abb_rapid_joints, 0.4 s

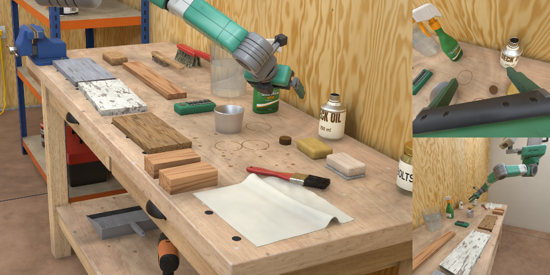R joints -55 88 119 106 -23 -73 68, 586 148 145, 66 45 -61, 58 -82 2, 110. Torso joints 281. Camera -343 -1272 647, 42 83 -36, 90 -44 3
MoveAbsJ [-55.0,87.6,118.7,105.6,-22.8,-72.9,67.9], vmax, fine, tool0;
g_MoveTo 110.0;
Set_torso [281.4];

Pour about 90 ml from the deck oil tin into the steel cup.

MoveAbsJ [-48.4,82.6,122.4,91.9,-6.6,-54.2,70.4], vmax, fine, tool0;
